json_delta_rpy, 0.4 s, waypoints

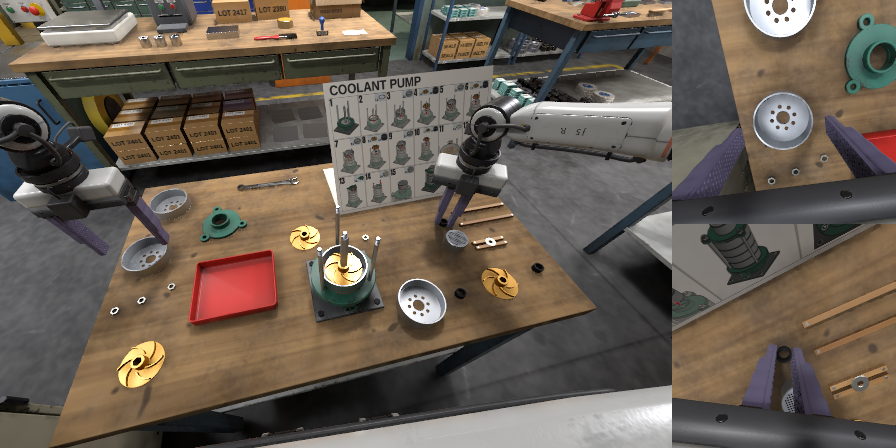R 520 -324 18, 1 0 -100, -46 -89 0, 19. L 498 366 69, 0 -1 -100, 9 -100 1, 106. Base. Head -7 50. Camera 146 -9 494, 63 -8 -77, -12 -99 0

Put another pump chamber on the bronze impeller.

{"right": {"position": {"x": -0.3, "y": -0.4, "z": -0.8}, "rotation": {"roll": 0.0, "pitch": 0.1, "yaw": 0.0}, "grip": 0.14}, "left": {"position": {"x": 0.5, "y": 0.2, "z": -46.4}, "rotation": {"roll": 0.2, "pitch": -0.3, "yaw": 0.0}}}
